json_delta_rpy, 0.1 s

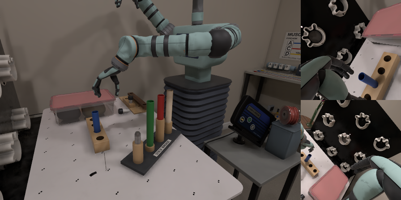R 428 -68 557, 0 0 -100, 100 0 0, 81, tips 13 -10 103, 18 89 104, 3 89 105. L 627 145 211, -1 -1 -100, -91 41 0, 53, tips 12 -6 104, 18 -72 106, 3 -72 105. Base. Camera 814 762 429, -49 -79 -36, -85 52 1

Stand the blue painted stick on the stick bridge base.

{"right": {"position": {"x": -0.1, "y": -0.3, "z": 0.0}}, "left": {"position": {"x": 15.5, "y": -7.7, "z": -9.2}, "rotation": {"roll": 0.1, "pitch": 0.1, "yaw": 2.1}, "grip": 0.67}}
